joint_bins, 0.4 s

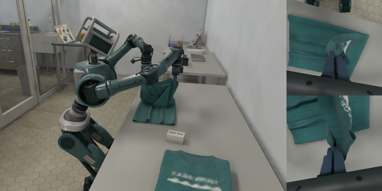R joints 105 0 -80 52 96 -107 -114, 532 10 1001, 0 0 -100, 20 98 0, 3. L joints 131 26 -101 109 128 -86 67, 344 56 1002, -1 0 -100, 20 98 0, 4. Torso joints 257. Base. Camera 233 -1365 1468, 7 93 -37, 100 -6 3

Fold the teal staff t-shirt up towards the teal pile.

122 147 132 155 128 133 134 0 128 113 128 126 126 131 138 0 128 128 128 128
